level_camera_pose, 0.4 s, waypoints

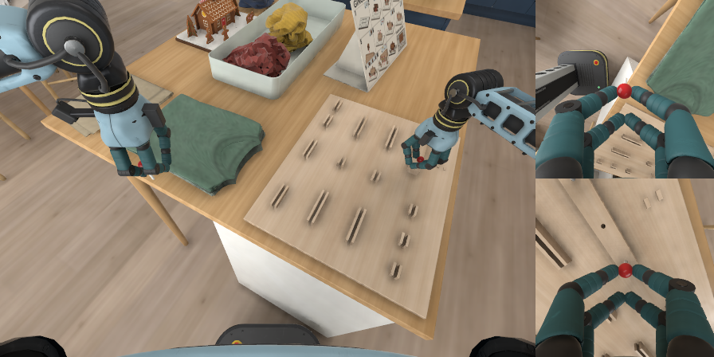R 396 517 417, 0 100 0, 49 0 -87, 13, tips 19 -14 131, 19 16 131, -19 7 128, -19 -7 128. L -196 339 267, 0 100 0, 0 0 100, 12, tips 19 13 131, 19 -15 131, -19 -7 128, -19 7 128. Base. Head 0 55. Camera 580, 0 82 57, 100 0 0
R599629354500600500549500413013t500500500i500500500m500500500r500500500 L451585317500600500500500600012t500500500i500500500m500500500r500500500 B500500500 E500500

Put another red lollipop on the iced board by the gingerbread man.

R599626354500600500549500413000t500506498i500490496m500498499r500502499 L451585317500600500500500600000t500493498i500511495m500502499r500497499
